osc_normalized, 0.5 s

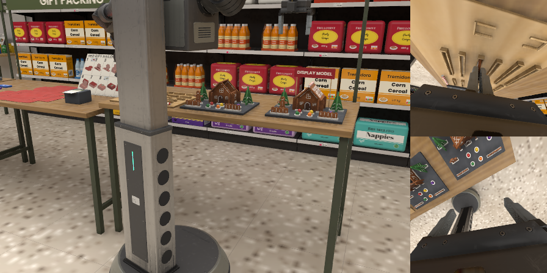R 423 -341 1245, 0 0 -100, 0 -100 0, 110. L 376 617 910, 14 -51 -85, 97 26 0, 5. Base. Camera -988 -1056 1285, 73 62 -31, 65 -76 0

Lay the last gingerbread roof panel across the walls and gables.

[0.000, 0.000, 0.000, 0.000, 0.000, 0.000, -1.00, 0.003, -0.003, 0.126, -0.007, 0.003, 0.014, 0.99, 0.000, 0.000, 0.000]
